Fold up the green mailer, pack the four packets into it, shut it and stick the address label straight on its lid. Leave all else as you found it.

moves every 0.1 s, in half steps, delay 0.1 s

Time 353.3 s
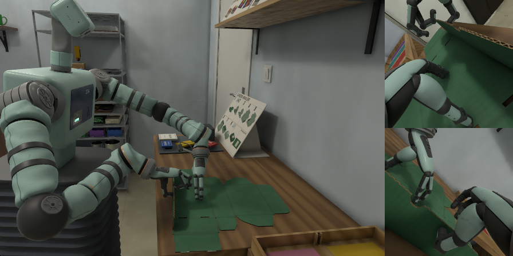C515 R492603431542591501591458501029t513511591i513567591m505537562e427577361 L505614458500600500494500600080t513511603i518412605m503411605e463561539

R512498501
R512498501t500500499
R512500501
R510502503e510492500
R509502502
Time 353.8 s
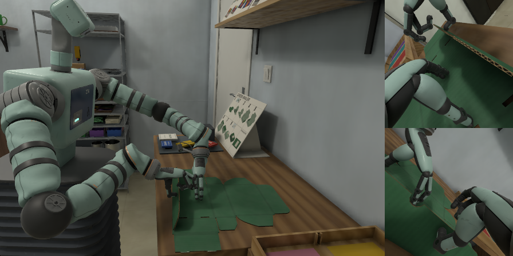C515 R495604431542591501591458501029t512511590i513567591m505537562e429576361 L505614458500600500494500600080t513511603i518412605m503411605e463561539

R509500502 Lm501504502
R510502503
R510502503
R506500502t501500500
hold
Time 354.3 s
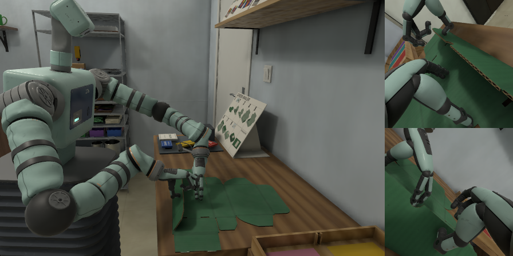C515 R497605432542591501591458501029t512511590i513567591m505537562e430575362 L505614458500600500494500600080t513511603i518412605m503410606e463561539

Lm501504501
hold
hold
hold
Rt501501499
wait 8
Lm502503501
hold
Rt500499500
hold
hold
hold
hold
Lm501504502
hold
hold
hold
hold
hold
hold
L496504502
L496500502
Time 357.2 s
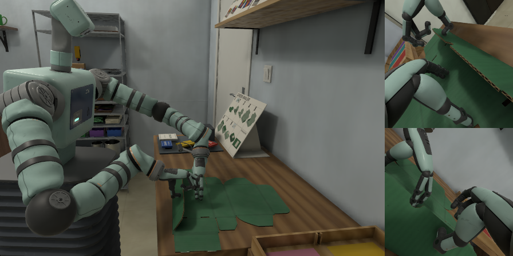C515 R497605432542591501591458501029t513511590i513567591m505537562e430575362 L505614458500600500494500600080t513511603i518412605m503410605e463561539

L496496502m501504501
L496494502
Rt499500500 L496492502
L497490500m500500499
L497488500m499497499
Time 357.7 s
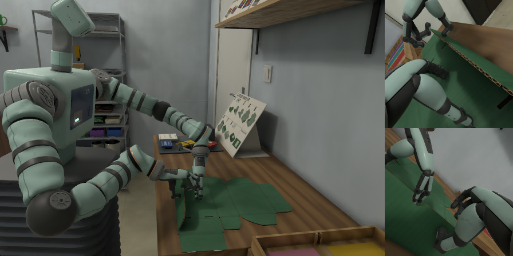C515 R497605431542591501591458501029t513511591i513567591m505537562e430575362 L504613458499600502495498600080t513511603i518412605m504414606e463560539

L496488502
hold
hold
Rt501500500
hold
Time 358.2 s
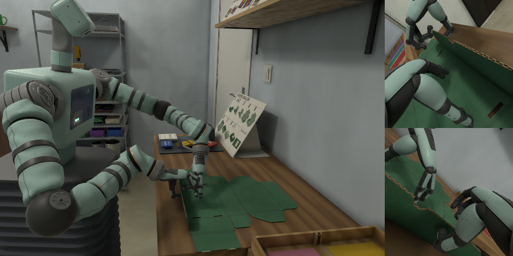C515 R497605431542591501591458501029t513511591i513567591m505537562e430575362 L504612458499600503495497600080t513510603i518412605m503411605e464559540

hold
hold
hold
hold
hold
hold
hold
hold
hold
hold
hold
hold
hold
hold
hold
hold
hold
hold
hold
L499496502
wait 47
R494496501500492500500 L512500501500496500500
R493496500500484500500 L526502502500492500500
R493496500500480500500 L532500501498490499500
R493496500500482500500 L530498503498490499500
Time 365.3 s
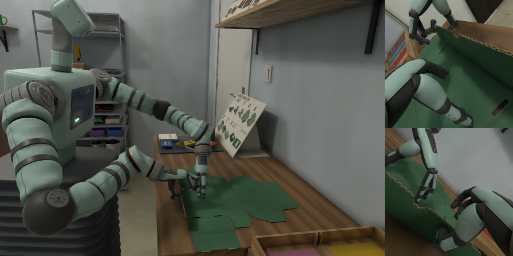C515 R497605431542591504590458509029t513511591i513567591m505537562e429571358 L508613459499600502491497600080t513510603i518412605m503411605e464559537

R494496501500488500500 L529498505500490500500
L526500505501492498500
L515506504501494498500
L503510502
L498510503
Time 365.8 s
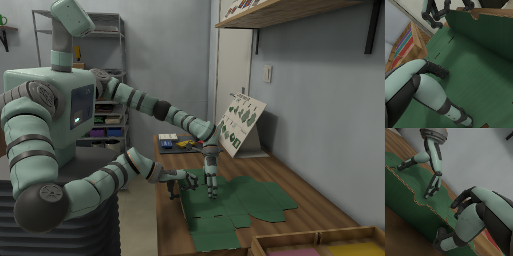C515 R496605431541591507589458515029t513511591i513567591m505537562e429569356 L515614459499600502484497599080t513510603i518412605m503411605e464559533

L498512503m500499500
hold
hold
L499510502
R500498500
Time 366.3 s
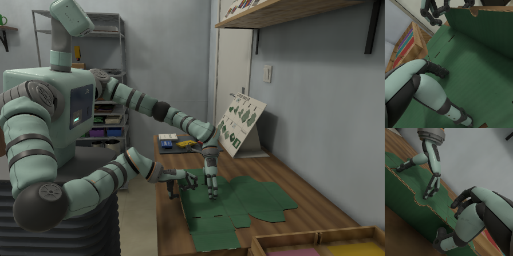C515 R496605432541591507589458515029t513511591i513567591m505537562e429569356 L515615459500600500483499599080t513510603i518412605m504410604e464560534

hold
Lm499500502
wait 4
R508496499 Lm498499501
R517492498
R520492500
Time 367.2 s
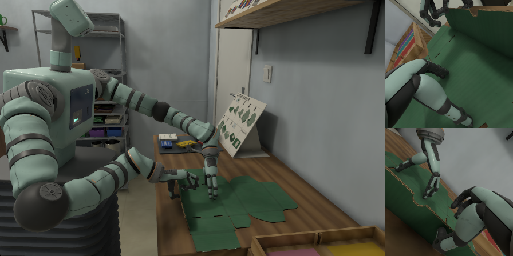C515 R498604431541591507589458515029t514511591i513567591m505537562e430568356 L515614459500600500484500599080t513510603i518412605m504411605e464560534

R523494503t499500500e518494506
R522496504 Lm498499502
R521498506t499501500
R522500504
R522502504501500498500
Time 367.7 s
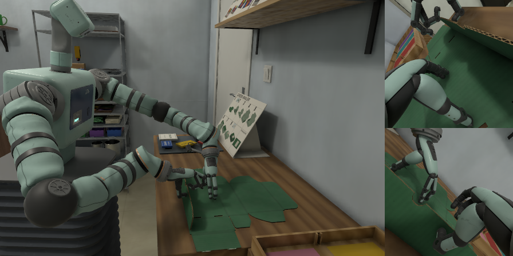C515 R503604432541591507590458515029t513510591i513567591m505537562e433568358 L515614459500600500484500599080t513510603i518412605m503411606e464560534

R522506504
R520506503 Lm499499500
R519506502t500502499
R516506502
R513504503
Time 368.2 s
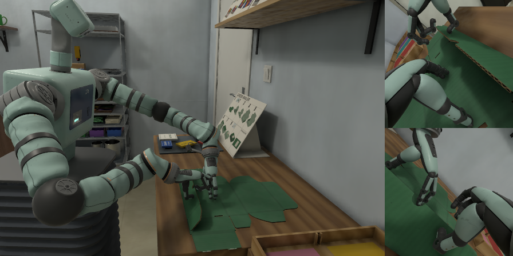C515 R508606433542591507589458515028t513511590i513567591m505537562e435569361 L515614459500600500484500599080t513510603i518412605m503410605e464560534

R510504503
R510504503e509496504
R512506501
R510506500t501500500
R509506502
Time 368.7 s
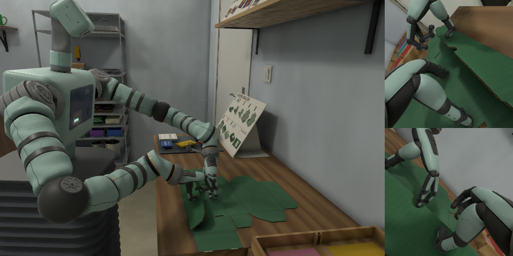C515 R511607434542591507589458515028t512512590i513567591m505537562e437568362 L515614459500600500483500599080t513510603i518412605m502409605e464560534

R509510502
R510512500t501500500 Lm501501501
R512512501
R512514501t501499500
R509516502 Lm503502501
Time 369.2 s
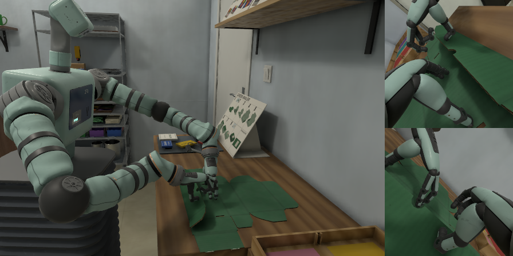C515 R512608434542591507589458515028t512512590i513567591m505537562e438569363 L515614459500600500483500599080t513511603i518412605m501409605e464560534

R507516500
R509518502t502498501 Lm503503501
R512520501
Lm504504501
R511522498t504497501
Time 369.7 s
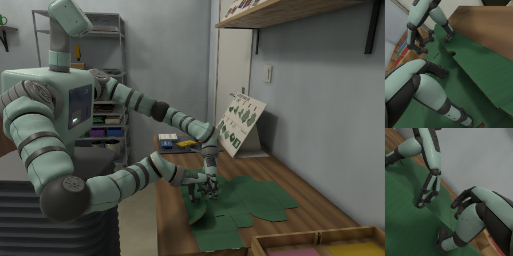C515 R512608434541591507590458515027t511512590i513567591m505537562e438569363 L515614459500600501483499598080t513511603i518412605m502409605e464560533

Lm505505502
hold
hold
Lm504506502
Rt504496501
hold
Rt505496501
Lm504507501
Rt505496501
hold
hold
Lm503507502
Rt505495501 L500510503503502502500
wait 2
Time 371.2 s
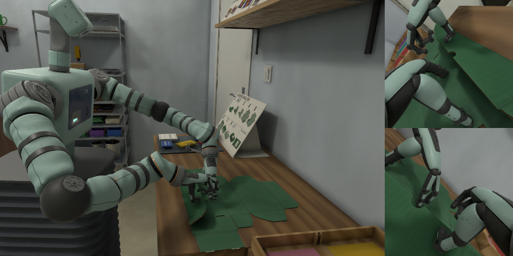C515 R512608434541591507590458515028t513511590i513567591m505537562e438569363 L515614459500600500483500599080t513511603i518412605m504410605e464560533

hold
Lm502507502
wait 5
Lm501507502
hold
R506520502
R502512501
R494502498
R486494499
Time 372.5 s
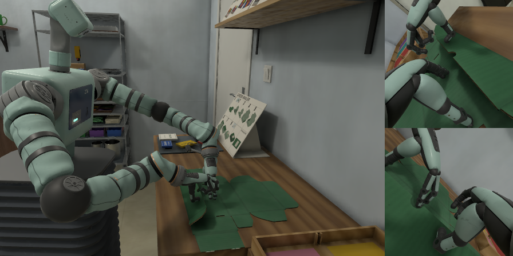C515 R512608433541591507590458515029t514511591i513567591m505537562e438568362 L515614459500600500483500599080t513511603i518412605m505411605e464560534

R477486500
R474482498t501499500
R474484498t500500499 Lm499506501
R472488497t499502499e491494488 Lm498506501
R471490495t498502499
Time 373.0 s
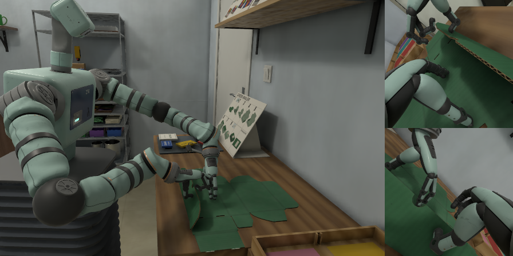C515 R506604433542590508589457515032t517507591i513568591m505537562e435568359 L515614459500600500483500599080t513511603i518412605m505411605e464560534

R470494497t497502499
R468498499t497502499 Lm498505502
R471502498
R476504499499500504500t499501500
R484506501497500513500 Lm498505502
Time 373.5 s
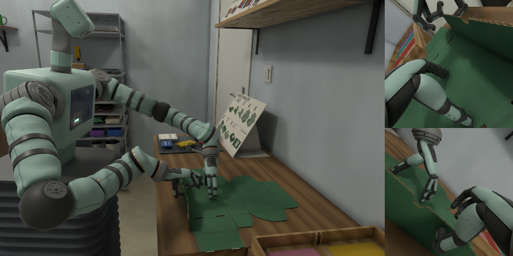C515 R498604432542591508589458515029t514511590i513567591m505537562e430569356 L515614459500600500484500599080t513511603i518412605m504411605e464560534

R492506504495500519500
R495504504496500522500
R495504504497500523500e522480504
R494504505497500523500
R493504502495500519500 Lm498505502
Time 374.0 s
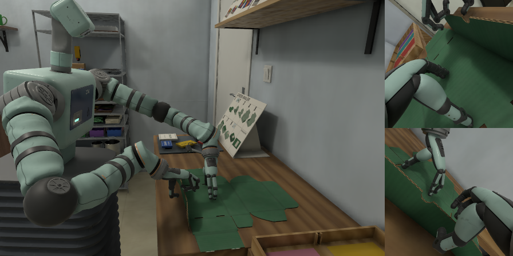C515 R495606432525597505596475516029t513511591i513568591m505537562e435565358 L515614459500600500484500599080t513511603i518412605m504411605e464560534

R496502502496500512500
R499500502499500504500 Lm497504501
hold
hold
hold
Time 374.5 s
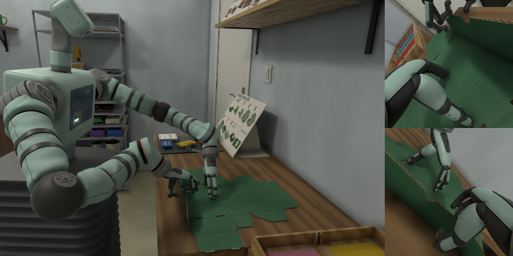C515 R494607432517598503597482516029t513511591i513568591m505537562e436564358 L515614459500600500484500599080t513511603i518412605m504411605e464560534

hold
R502500501
Rm500500501
Lm497504502
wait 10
Rm500500502
hold
Lm498503502
hold
hold
Rm500501501
hold
Lm497503501
hold
hold
hold
hold
hold
hold
hold
Lm497503501
hold
hold
hold
Rm500500501
hold
hold
hold
Rm499500501 Lm498503501
hold
hold
hold
hold
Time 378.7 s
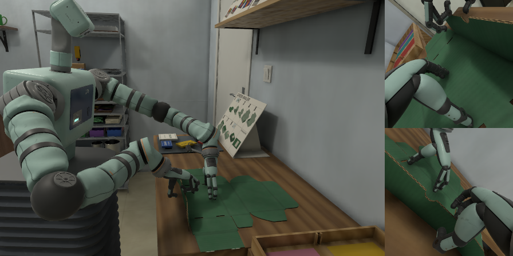C515 R494606432517598503597482516028t513511591i513568591m505536562e436564358 L515614459500600500484500599080t513511603i518412605m503410605e464560534

hold
hold
hold
hold
Rm501499501
hold
Lm497503502
hold
Rm500501501
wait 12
Rm500501502
hold
Le497508488
Le489526482
Le483538477
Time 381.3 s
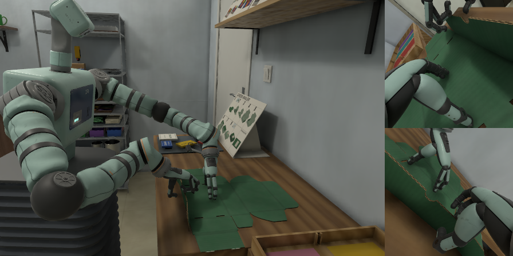C515 R494606432517598503597482516029t513511591i513568591m505537563e436564358 L515614459500600500484500599080t513511603i518412605m503411605e463563533

Le479538474
R500498503m500500501 L500508503e482532474
R498490509500498497500 L499500504m498502501
R495480516502498494500 L499490504m498502501
R492474517502498491500m500500499 L500480503
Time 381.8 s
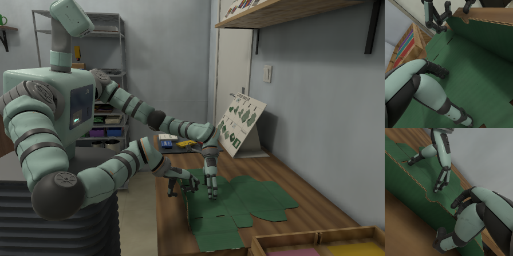C515 R494605433519598504597481517029t513511591i513568591m505537564e437565359 L515614459499600500484499599080t513511603i518412605m502410606e459569530

R489472517502498491500 L499474504503500502500m501500500
R489470517500498493500 L500478520499500512500m502498499
R489474517500498493500 L503486535495500524500
R494486511 L506490542494500528500
L506490542494500528500
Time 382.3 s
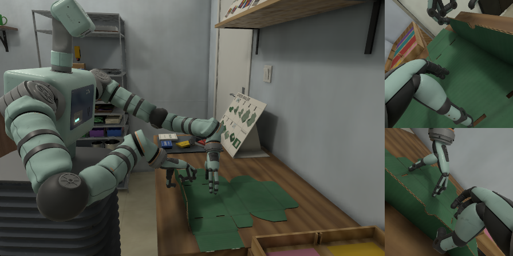C515 R493599438526597505595474518029t513511591i513568591m505537563e438565360 L516610464487599499484499599080t513511603i518412605m503411606e462565530

L506490542494502528500
L504492544495502529500
L506494542497500528500
L502496537495500524500
L496496522497500513500
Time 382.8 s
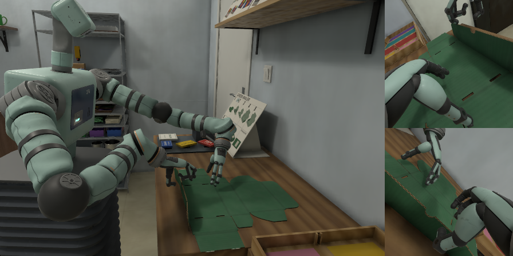C515 R493599438526597505595474518029t513511591i513568591m505537563e438565360 L518608475461592494485500599080t513511603i518412605m503410605e466554521

L491496508
hold
L492496504500500500500
L493496502
hold
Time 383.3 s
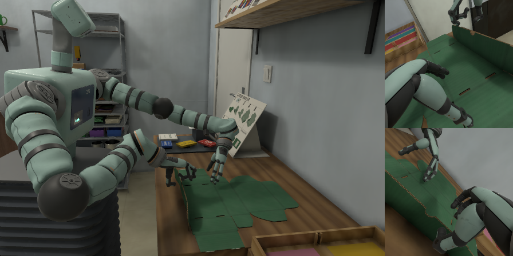C515 R493599438526597505595474518029t513511591i513568591m505537563e438565360 L518608477458590493485501599080t513510603i518412605m503410605e466553520

hold
hold
hold
R498496503
R496494502
hold
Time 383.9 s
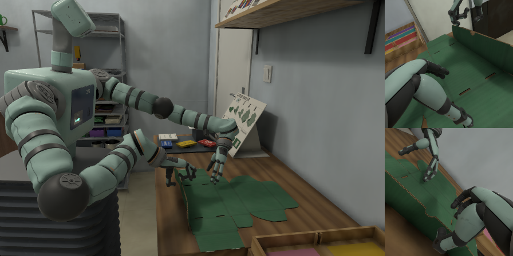C515 R493599438526597505595474518029t513511591i513568591m505537563e438565360 L518608477458590493485500599080t513510603i518412605m503410605e466553520

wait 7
Ri500501501
Rt501498505i500504507m499500507
Rt502491511i501512512m499508525
Rt500484512i503517511m498532539
Rt499483508i504515506m499550534
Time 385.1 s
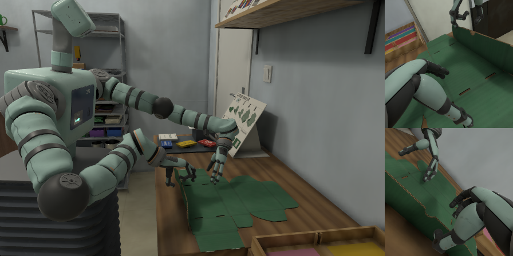C515 R493598438526597505595474518047t515503601i514580603m504544587e438565360 L518608477458590493485500599080t513511603i518412605m503410605e466553520

Rt499487503i502506502m499545518
Rt499493500i502503500m500524503
Rm500510500
Rm500504500
Rm500503500
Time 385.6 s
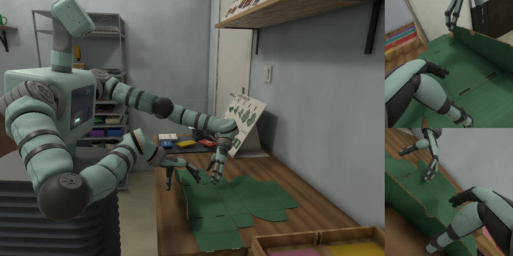C515 R493598438526597505595474518081t513490603i517589604m504589606e438565360 L518608477458590493485500599080t513511603i518412605m503410605e466553520

hold
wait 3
R498512503t500505501i500495501m500494500
R498524503t500511501i500489501m500489500
R498528503t500512501i500488501m500488500
R498528503t500513500i501489500m500488500e498508503
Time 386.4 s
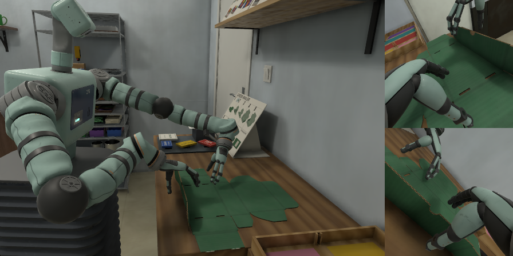C515 R493603438525597505595474518068t513499605i517579606m504580605e436568361 L518608477458590493485500599080t513510603i518412605m503410605e466553520

R498516503t500511500i501489500m500488500
Rt500512500i500489500m500488500
Rt500502500i500500499m500499500
Rt500511499i500495499m500498499
Rt500501500i500497500m500497500
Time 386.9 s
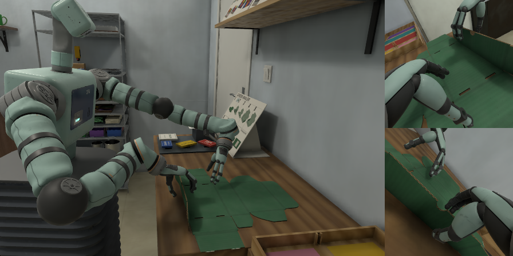C515 R492606438526597505595474518042t513514604i518567605m504569605e436568361 L518608477458590493485500599080t513510603i518412605m503410605e466553520

Rt500504500i500495500m500495500
Ri500497500m500495500
Rt500511498i500494499m500498499
Rt501522495i500487498m500494499
Rt500502500i500499500m500499500
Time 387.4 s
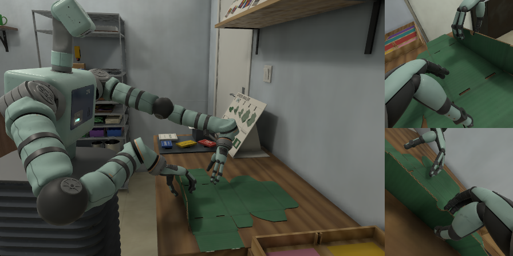C515 R493606438526597505595474518019t513527602i518556604m504562604e436568361 L518608477458590493485500599080t513510603i518412605m503410605e466553520

Rt499496501i500502501
Rt499496502i500499501m500496500
Ri500497501m500496501
Ri500496500m500496500
Rt500503500i500495500m500496500
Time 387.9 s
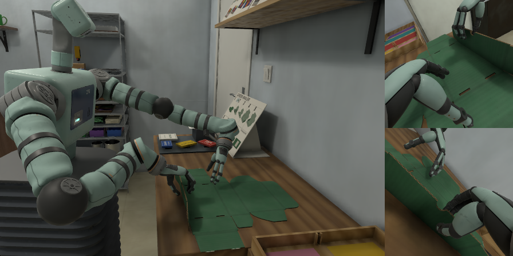C515 R493606438526597505595474518021t513524604i518556605m504558605e436568361 L518608477458590493485500599080t513510603i518412605m503410605e466553520

Rt500503500i500495500m500495500
Ri500495500
Rt500503500i500495500m500495500
Rt500503500i500495500m500495500
Rt500503500i500495500m500495500
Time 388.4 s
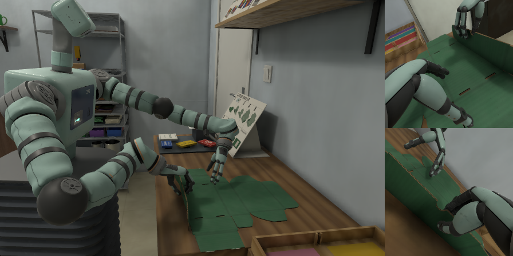C515 R493606438526597505595474518010t513528604i518549606m504552605e436568361 L518608477458590493485500599080t513510603i518412605m503410605e466553520

Rt500503500i500494500m500495500
Rt500503500i500494500m500495500
Rt500503501m500495500
Rt500504500m500495500
Rt500504499i499495498m500499499
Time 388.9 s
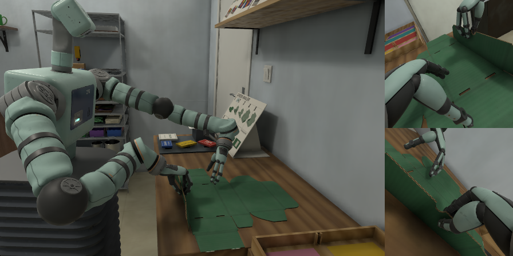C515 R493605438526597505595474518001t513531605i518544606m504544606e436568361 L518608477458590493485500599080t513510603i518412605m503410605e466553520

Rt501511495i499490496m500498498
Rt502518492i498486494m500496497
Rt502519491m500495497
Rt502519492i497486494m500495498
hold
hold
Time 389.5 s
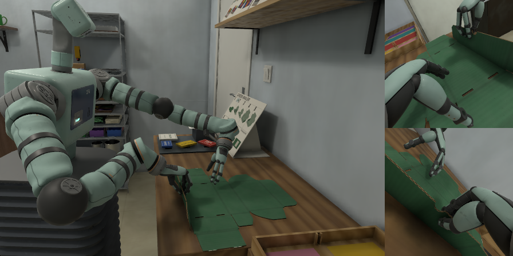C515 R493606438526597505595474518000t513532604i520542605m503543604e436568361 L518608477458590493485500599080t513510603i518412605m503410605e466553520

hold
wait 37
R497498500
R487498500500502500500
R477496500500504500500t503520491m500496498
R474496501500506500500
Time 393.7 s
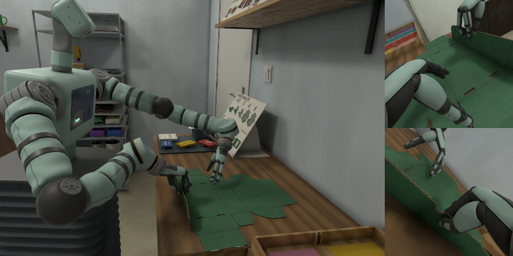C515 R491606438526597505595474517000t512532604i517542605m503543605e435569361 L518608477458590493485500599080t513510603i518412605m503410605e466553520

R474496501500506500500
R473498502500504500500
R474498501500504500500
R473498499500506500500
R471498498500506500500
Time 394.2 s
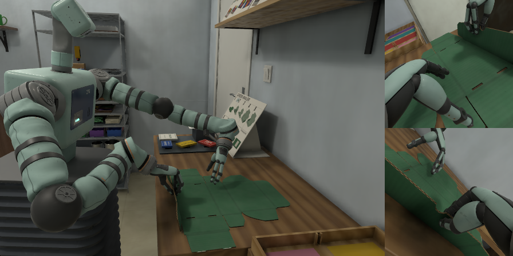C515 R484606438526596504596474512000t512532604i517542605m503544605e432573361 L518608477458590493485500599080t513510603i518412605m503410605e466553520

R471498498498504499500
R477498497497504500500e494506501
R486498499499504502500
hold
R497496500500500500500
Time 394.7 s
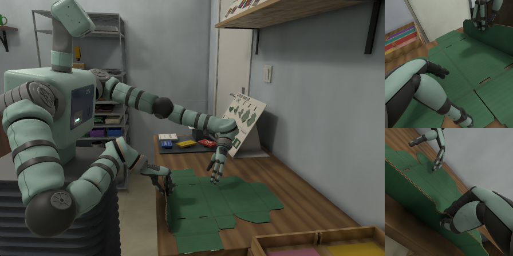C515 R479606437526597503596474508000t512532604i517542605m503544605e429576361 L518608477458590493485500599080t513510603i518412605m503410605e466552520

hold
hold
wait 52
L493504500
L491510496498498499500
L488512496496496499500
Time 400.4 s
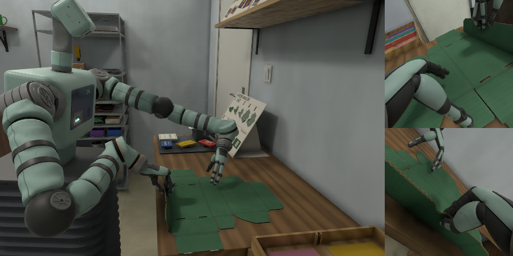C515 R479606437526597503596474508000t512532604i517542605m503544605e429575361 L517610476458590493485501599080t513510603i518412605m503410605e466553519

L487514500
R498498503 L489512502498498499500
L492508501
Rt503520491i500488495m501497499 L493506502
L494504501
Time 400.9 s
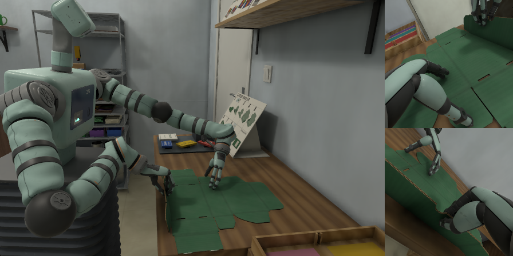C515 R479606437526597503596474508000t512532604i516542605m503544605e429576361 L516614476458590490483503598080t513510603i518412605m504410605e465558522

L494506501
Ri502486494m501496498 L494508501e505474464
L493508500502500501500
hold
Ri500487495 Lm497500501
